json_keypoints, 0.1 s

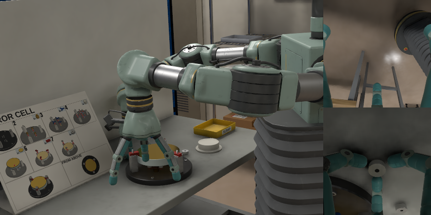R 603 -338 2, 0 1 -100, -73 -68 0, 36, tips 0 -26 132, 22 13 132, -22 13 132. L 535 284 213, 0 0 -100, 0 -100 0, 142, tips 0 82 147, 71 -41 147, -71 -41 147. Base. Camera 491 1294 647, 0 -96 -27, -100 2 -6
{"right": {"points": [603.2, -338.6, 122.0, 623.0, -318.8, 2.0, 582.2, -356.9, 2.0], "thumb": [0.0, -25.6, 132.3], "index": [22.4, 13.3, 132.5], "middle": [-22.5, 13.2, 132.3]}, "left": {"points": [535.4, 284.3, 333.1, 535.2, 203.2, 213.1, 535.2, 365.3, 213.1], "thumb": [0.0, 82.0, 146.6], "index": [71.1, -41.1, 146.5], "middle": [-71.1, -41.0, 146.5]}, "base": [0.0, 0.0, 0.000]}

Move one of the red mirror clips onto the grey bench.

{"right": {"points": [602.1, -339.5, 130.4, 623.4, -319.2, 10.6, 581.5, -357.8, 10.2], "thumb": [0.0, -26.6, 132.3], "index": [22.5, 13.3, 132.4], "middle": [-23.5, 13.2, 132.2]}, "left": {"points": [535.7, 284.3, 333.1, 535.3, 203.2, 213.1, 535.3, 365.3, 213.0]}, "base": [-0.1, -0.1, 0.000]}
